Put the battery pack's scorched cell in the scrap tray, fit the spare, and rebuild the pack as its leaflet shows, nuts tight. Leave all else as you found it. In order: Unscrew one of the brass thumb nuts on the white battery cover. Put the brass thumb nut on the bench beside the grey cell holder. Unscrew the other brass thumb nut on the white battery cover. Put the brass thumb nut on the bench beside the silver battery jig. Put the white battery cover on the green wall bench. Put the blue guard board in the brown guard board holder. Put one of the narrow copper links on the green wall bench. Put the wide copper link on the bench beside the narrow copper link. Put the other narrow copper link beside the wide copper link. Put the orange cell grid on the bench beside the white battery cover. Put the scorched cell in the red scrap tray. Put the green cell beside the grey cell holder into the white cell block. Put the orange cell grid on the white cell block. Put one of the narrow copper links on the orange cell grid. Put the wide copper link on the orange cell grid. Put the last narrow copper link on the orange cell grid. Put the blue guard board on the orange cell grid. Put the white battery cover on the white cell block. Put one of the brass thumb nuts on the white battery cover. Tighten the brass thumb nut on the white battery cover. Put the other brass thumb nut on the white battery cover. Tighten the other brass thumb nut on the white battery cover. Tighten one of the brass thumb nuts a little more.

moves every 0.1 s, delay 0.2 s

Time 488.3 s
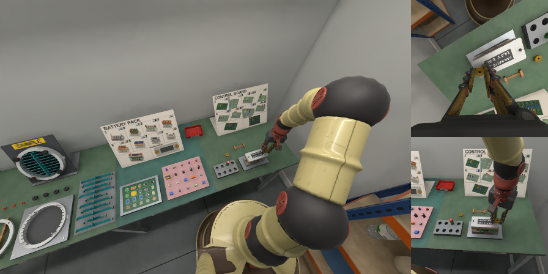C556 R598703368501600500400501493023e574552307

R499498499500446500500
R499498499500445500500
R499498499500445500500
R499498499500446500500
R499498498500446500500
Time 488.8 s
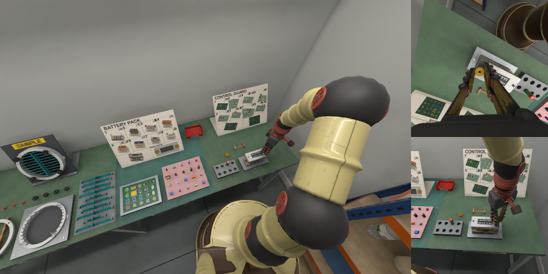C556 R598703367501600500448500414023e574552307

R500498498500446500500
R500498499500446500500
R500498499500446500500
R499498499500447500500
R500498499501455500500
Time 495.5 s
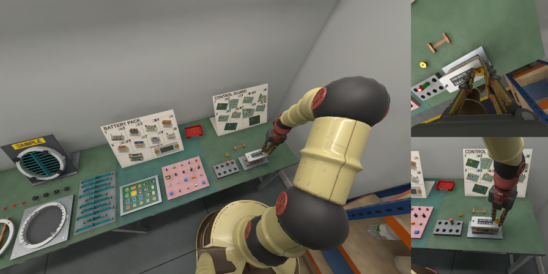C556 R599703366499600500599501487023e574552307

R500498499500461500500
R500497499501452500500
R499497499501447500500
R499497500500446500500
R499497500500446500500
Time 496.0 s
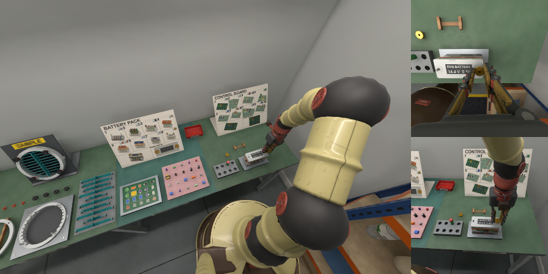C556 R599703366499600500585501552023e574551306

R500497499500446500500
R500497499501446500500
R499497499500446500500
R499497499500446500500
R499497499500446500500
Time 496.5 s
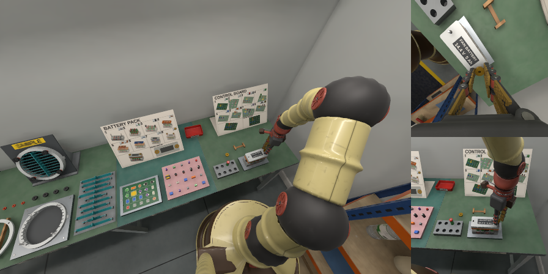C556 R599703367499600499507501600023e574552307

R499496499500446500500
R499496499500446500500
R499496499500446500500
R499497499500446500500
R499498499500446500500
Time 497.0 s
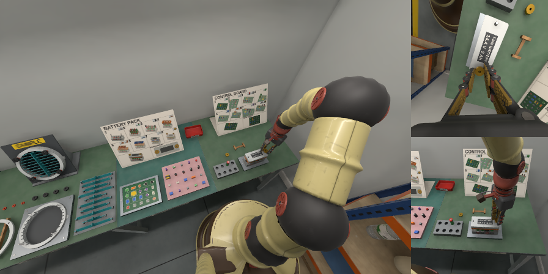C556 R599702368500600499423501564023e574551306

R499499498500446500500
R500498498500446500500
R500498498500446500500
R499498499500446500500
R499498499500445500500
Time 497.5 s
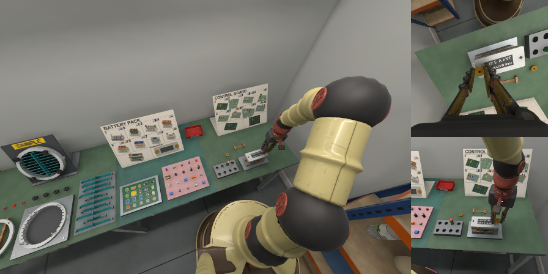C556 R598702367501600500403501474023e574551306

R500498499500445500500
R500497499500446500500
R500497499500446500500
R499498499500446500500
R499498499500446500500
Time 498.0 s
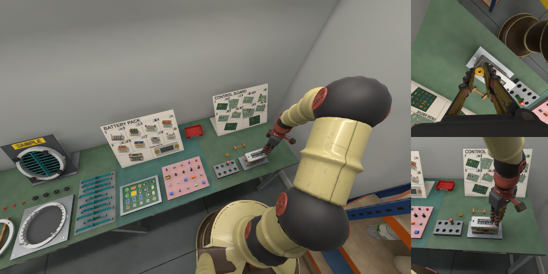C556 R598702367500600500465500406023e574551306

R499498499500446500500
R500498499501446500500
R499498499501448500500
R499498499500455500500
R499498499500466499500
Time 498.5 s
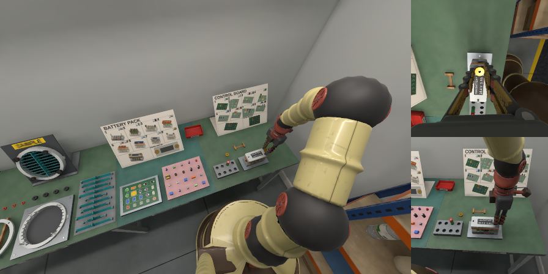C556 R598702366499600501555501417023e574551306

R500499499500480500500
R500499499500492500500
R500498499500498500500
hold
hold
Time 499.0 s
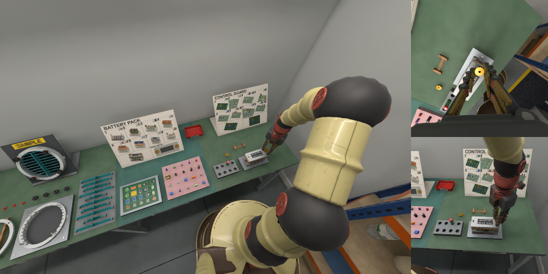C556 R598702366500600500580501440023e574551306

hold
R500494499
R500489499
R499486501501502500500
R497488504500504500500
R495493510500508500500
R494498518500512500500
